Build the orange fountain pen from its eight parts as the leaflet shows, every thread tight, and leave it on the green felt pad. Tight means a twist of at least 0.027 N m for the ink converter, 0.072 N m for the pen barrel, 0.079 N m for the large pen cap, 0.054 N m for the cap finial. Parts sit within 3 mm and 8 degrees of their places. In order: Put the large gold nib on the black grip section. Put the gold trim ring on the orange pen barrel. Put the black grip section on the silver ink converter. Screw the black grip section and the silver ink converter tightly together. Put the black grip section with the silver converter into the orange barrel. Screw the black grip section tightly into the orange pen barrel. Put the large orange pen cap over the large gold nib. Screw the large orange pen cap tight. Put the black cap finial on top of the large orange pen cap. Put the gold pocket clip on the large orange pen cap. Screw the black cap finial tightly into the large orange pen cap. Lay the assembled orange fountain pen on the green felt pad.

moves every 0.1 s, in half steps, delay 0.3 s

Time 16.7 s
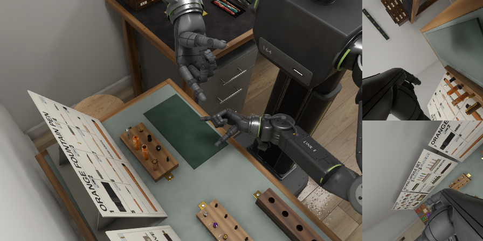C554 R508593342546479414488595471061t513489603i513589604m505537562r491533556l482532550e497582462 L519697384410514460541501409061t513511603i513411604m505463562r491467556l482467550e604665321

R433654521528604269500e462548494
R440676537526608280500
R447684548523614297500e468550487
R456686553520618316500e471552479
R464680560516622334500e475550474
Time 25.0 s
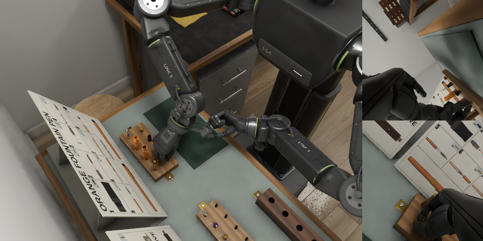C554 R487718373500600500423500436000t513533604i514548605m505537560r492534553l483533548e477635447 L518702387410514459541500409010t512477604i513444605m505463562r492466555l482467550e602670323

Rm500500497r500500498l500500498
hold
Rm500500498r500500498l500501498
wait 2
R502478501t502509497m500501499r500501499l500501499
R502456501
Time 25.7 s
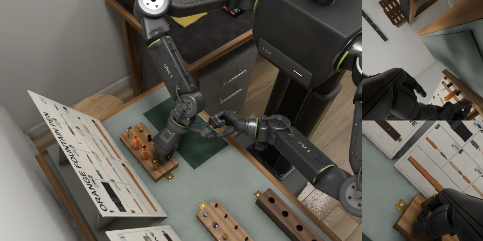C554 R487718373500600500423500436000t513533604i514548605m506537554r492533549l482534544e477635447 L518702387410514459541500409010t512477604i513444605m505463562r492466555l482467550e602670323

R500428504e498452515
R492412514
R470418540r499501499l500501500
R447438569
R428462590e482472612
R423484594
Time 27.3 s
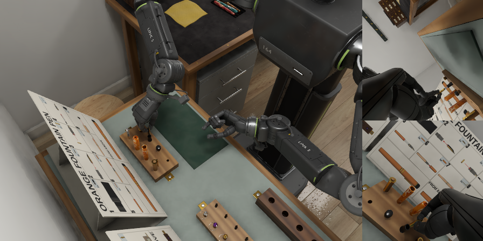C554 R472705392500600500423500436000t513533604i514548605m506538553r491535547l482535543e473627473 L518702387410514459541500409010t512477604i513444605m505463562r492466555l482467550e602669323

R501510503
R501508503496500502500
R501506503
hold
hold
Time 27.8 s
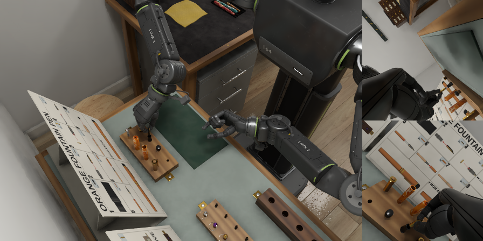C554 R472706392497600498423497436000t513533604i514548605m506538553r491535547l482535543e473629474 L518702387410514459541500409010t512477604i513444605m505463562r492466555l482467550e602669323

hold
R502500501
R502504501
R502508501
R502512501
R502512501
R502512501
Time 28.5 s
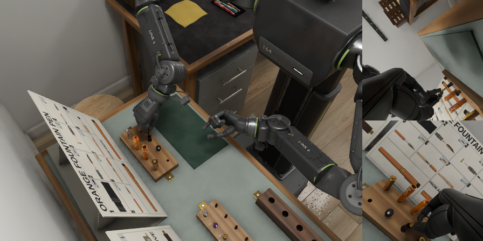C554 R472707392497600497423496436000t513533604i514548605m506538553r491535547l482535543e473631474 L518702387410514459541500409010t512477604i513444605m505463562r492466555l482467550e602669323

R502512501
R502512501
R502512501
R503512499
R503512499
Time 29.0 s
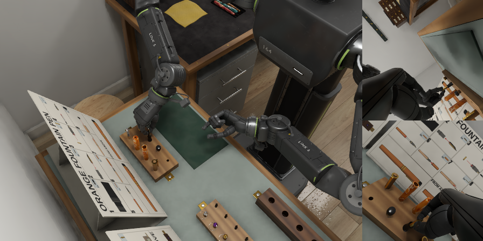C554 R472710392497600497423496436000t513533604i514548605m506538553r491535547l482535543e472632474 L518702387410514459541500409010t512477604i513444605m505463562r492466555l482467550e602669323

R502512501
R502512501
hold
R502506501
hold
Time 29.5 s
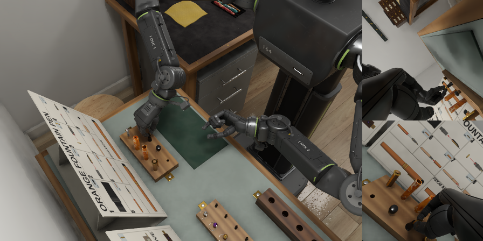C554 R472712392497600497423496436000t513533604i514548605m506538553r491535547l482535543e472634473 L518702387410514459541500409010t512477604i513444605m505463562r492466555l482467550e602669323

R502502501
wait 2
R502496501
R502492501
R502488501
R502486501
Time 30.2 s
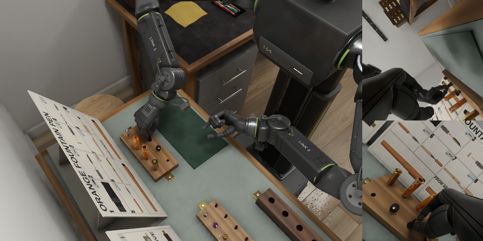C554 R472713392497600497423496436000t513533604i514548605m506538553r491535547l482535543e472635473 L518702387410514459541500409010t512477604i513444605m505463562r492466555l482467550e602669323

hold
hold
hold
hold
R502504501
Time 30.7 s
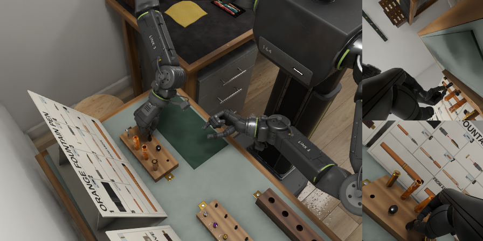C554 R472712392497600497423496436000t513533604i514548605m506538553r491535547l482535543e472634473 L518702387410514459541500409010t512477604i513444605m505463562r492466555l482467550e602669323

R502510501
hold
Rt500507498i501493498r500501500
Rt500502499i500497499
R499500502t500499500i500501500r500499500
Rt500499500i500501500r500499500
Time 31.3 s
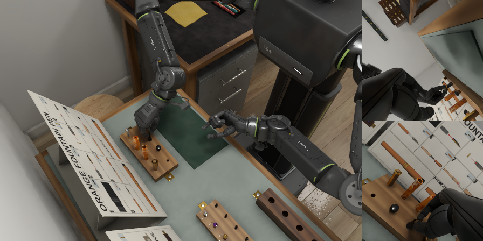C554 R472713392497600497423496436000t513533604i514548605m506538553r491535547l482535543e472634473 L518702387410514459541500409010t512477604i513444605m505463562r492466555l482467550e602669323

Rt500498500i500502500
Ri500502500
Rt500494500i499506500m500500501r500500501l500499501
Rt500494500i499505500m500501503l500500502
Rm500499506r500499505l500499503
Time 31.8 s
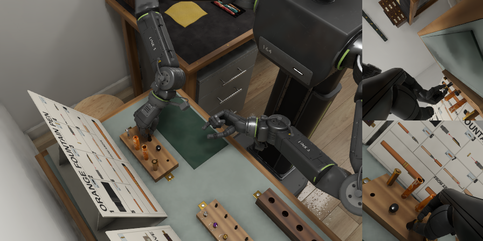C554 R472713392497600497423496436001t513530604i513550605m506538553r491535547l482535543e472635473 L518702387410514459541500409010t512477604i513444605m505463562r492466555l482467550e602669323

Rt500497500m500497505r500499504l501498505
Rm500499505
Rm500500504r500500502l500500502
R502494501r500500502l500500501
R501474503l500500501
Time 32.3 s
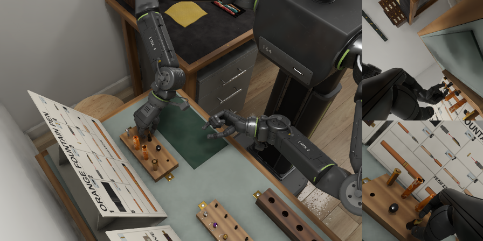C554 R472713392497600497423496436009t513524604i513555605m506536559r491534552l482533547e472635473 L518702387410514459541500409010t512477604i513444605m505463562r492466555l482467550e602669323

R498450508r500500502
R481428526504500498500r500500502
R464420544505500496500l500500501e509448561
R457426551506500494500
R464442546
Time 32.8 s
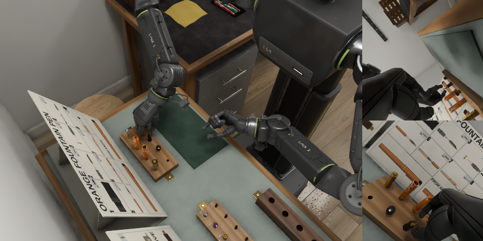C554 R472709393497600497423496436010t513523604i513555605m506537562r491534554l482533549e472633474 L518702387410514459541500409010t512477604i513444605m505463562r492466555l482467550e602669323

R478462531
R488480516503500499500
hold
hold
hold
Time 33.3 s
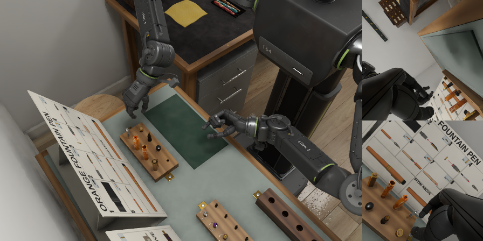C554 R465697401500600499423500436010t513523604i513555605m506537562r491534555l482533550e474626486 L518702387410514459541500409010t512477604i513444605m505463562r492466555l482467550e602669323

hold
Rt500499500i500502500m499500501
Rt500492502i500510502m499501510
Rt500480502i503522502m498511529
Rt500471499i506528499m498537540
Rt500474497i505522497m499549532
Ri505513497m501538515
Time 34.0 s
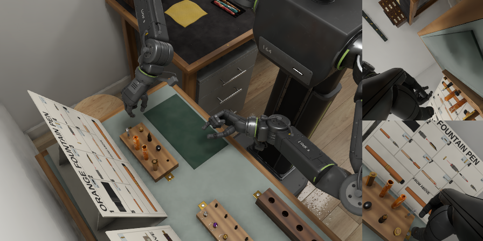C554 R464697401500600500423500436013t513522605i513558606m505536564r491534555l482533550e474625487 L518702387410514459541500409010t512477604i513444605m505463562r492466555l482467550e602669323

Rm502522502
Rm502509499
hold
Ri500501500
R502502501t500505501i500495501m500495500
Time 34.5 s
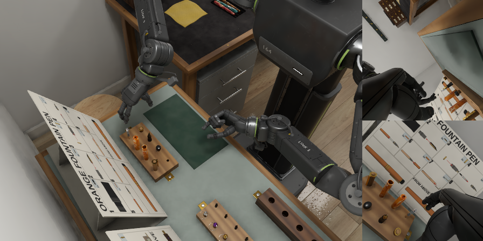C554 R464697401500600500423500436081t512491603i519588604m504584606r491534555l482533550e474625487 L518702387410514459541500409010t512477604i513444605m505463562r492466555l482467550e602669323

R502506501t500509503m500497501
R502512501t500505501i500497501m500498500
R504518500t500506500i500496500m500495500
R504520500t500507500i500491500m500491500
R504520500t500509500i500489500m500488500
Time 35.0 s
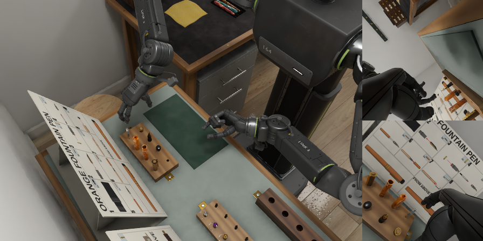C554 R464697401500600500423500436077t512495605i520584605m505586605r491534555l482533550e474625487 L518702387410514459541500409010t512477604i513444605m505463562r492466555l482467550e602669323

R502520501t500511500i500490500m500488500
R502520501t500510500i500490500m500489500
R502520501t500503500i500498500m500498500
R502518501t500498500i500500499m500499500
R502522501t500503500i500496500m500495500
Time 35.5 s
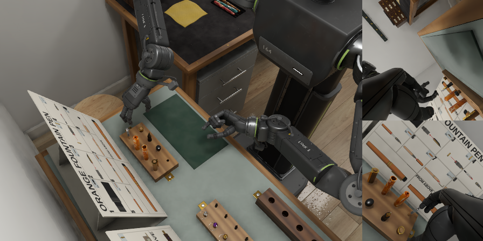C554 R464701401500600501423500436052t513507605i520572606m505572605r491534555l482533550e474627486 L518702387410514459541500409010t512477604i513444605m505463562r492466555l482467550e602669323

R502534501t500509500i500489500m500489500
R503546499t500511500m500490500
R503552499t500504500i500495500m500495500e496542491
R503548499t500504500i500498500m500498500
R502534501t500504499i500497499m500497499
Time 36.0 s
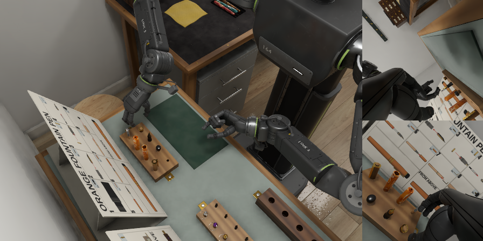C554 R464706401500600501423500436036t513514605i520563606m505563605r491534555l482533550e473630485 L518702387410514459541500409010t512477604i513444605m505463562r492466555l482467550e602669323

Rt500501500i500499500m500499500
Rt500501500
hold
hold
R503510502
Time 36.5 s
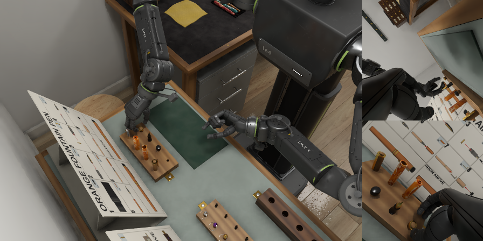C554 R464714401500600501423500436026t513520605i520558605m505558605r491534555l482533550e473636483 L518702387410514459541500409010t512477604i513444605m505463562r492466555l482467550e602670323

R503518502
R503526502
R502524501
R502518501
hold
hold
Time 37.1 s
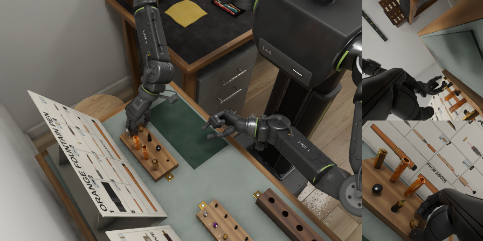C554 R465716401500600500423500436026t513520605i520559605m505558605r491534555l482533550e473637483 L518702387410514459541500409010t512477604i513444605m505463562r492466555l482467550e602670323

Rt500504500i500497500m500497500
Rt500506500i500495500m500495500
Ri500494500m500495500
Rt500506500i500494500m500495500
Rt500503500
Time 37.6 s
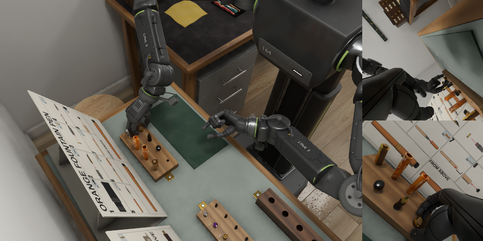C554 R465719401500600500423500436025t513521605i520558605m505558605r491534555l482533550e473639482 L518702387410514459541500409010t512477604i513444605m505463562r492466555l482467550e602670323

Rt500506498i500497499m500497499r500500499l501500499
Rt500506498r500500497l501500498
R502498501t501507498i499496499m500497499
Rm500497499l500500498
Rr500500498l500500498
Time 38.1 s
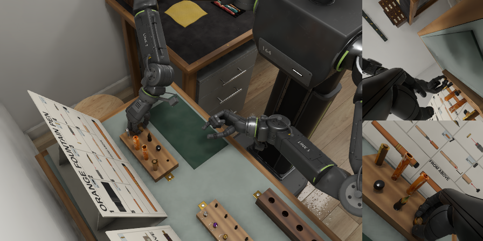C554 R465719401500600500423500436012t513527605i520552606m505552605r491534555l482533550e473639482 L518702387410514459541500409010t512477604i513444605m505463562r492466555l482467550e602670323

Rr500500498
Rl500500498
hold
Rr500501499l500501499
hold
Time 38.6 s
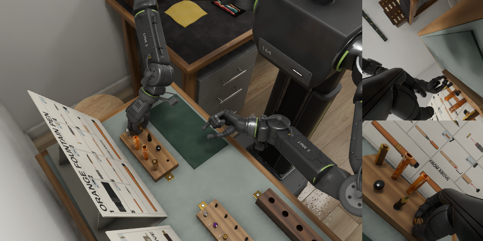C554 R465718401500600500423500436011t513528604i520551606m505551605r492534551l482533547e473639482 L518702387410514459541500409010t512477604i513444605m505463562r492466555l482467550e602670323

hold
R502478501
R502456501
R503424499e503460515
R505404496
R509394473
R514402448
R521428415e499458421
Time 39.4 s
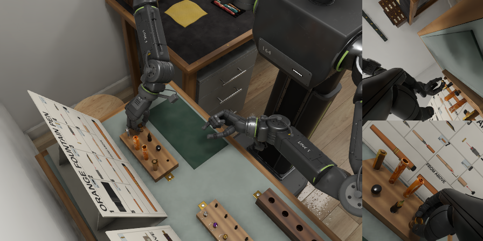C554 R465713401500600500423500436011t513528604i520551606m505551605r492534550l482534545e473636484 L518702387410514459541500409010t512477604i513444605m505463562r492466555l482467550e602670323

R526456393
R529480385
R527494391
R522510421
R515522449
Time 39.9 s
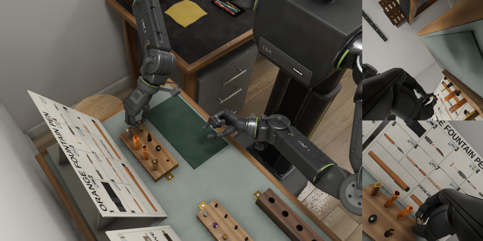C554 R467697391500600501423500436011t513528604i520551606m505551605r492534550l482534545e473628476 L518702387410514459541500409010t512477604i513444605m505463562r492466555l482467550e602669323

R508524477
hold
hold
hold
hold
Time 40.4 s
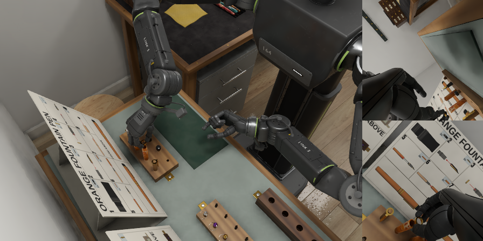C554 R470699375500600501423501436011t513528604i520551606m505551605r492534550l482534545e474629460 L518702387410514459541500409010t512477604i513444605m505463562r492466555l482467550e602670323

hold
R502508501e501500494
R502516504
R502516504
hold
hold
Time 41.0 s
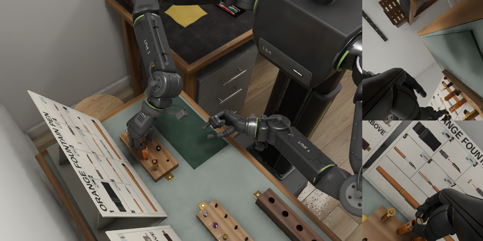C554 R471700375500600501423500436011t513528604i520551606m505551605r492534550l482534545e474630460 L518702387410514459541500409010t512477604i513444605m505463562r492466555l482467550e602670323

hold
R502500501
Rt499506499r500501499
hold
hold
R502500501
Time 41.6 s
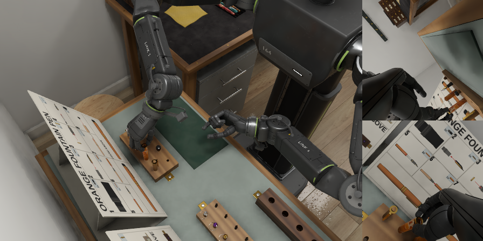C554 R471702375500600501423500436011t513528604i520551606m505551605r492534550l482534545e474630460 L518702387410514459541500409010t512477604i513444605m505463562r492466555l482467550e602670323

R502504501
R502506501t502506498m500498500
hold
hold
hold
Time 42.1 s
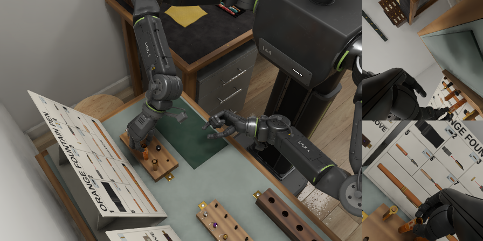C554 R471703375500600500423500436010t512528605i520551606m505551605r492535550l482534545e474630459 L518702387410514459541500409010t512477604i513444605m505463562r492466555l482467550e602670323

hold
hold
hold
R503502502
hold
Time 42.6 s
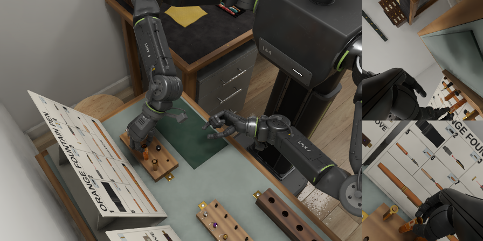C554 R471703375500600500423500436010t513528604i520551606m505551605r492535550l482534545e474631459 L518702387410514459541500409010t512477604i513444605m505463562r492466555l482467550e602670323

hold
R502498501
hold
hold
hold
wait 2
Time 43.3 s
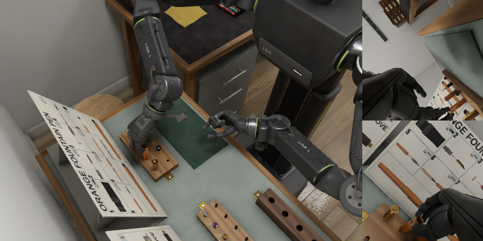C554 R471703375500600501423500436010t513528604i520551606m505551606r492535550l482534545e474631459 L518702387410514459541500409010t512477604i513444605m505463562r492466555l482467550e602670323

Rt500503499i500498499m500499499
Rt499500500i500499500m500499500
Rt500499500i500501500m500501500
Rt500498500i500502500m500502500
Rt500498500i500503500m500503500
Rt500497500i500503500m500503500
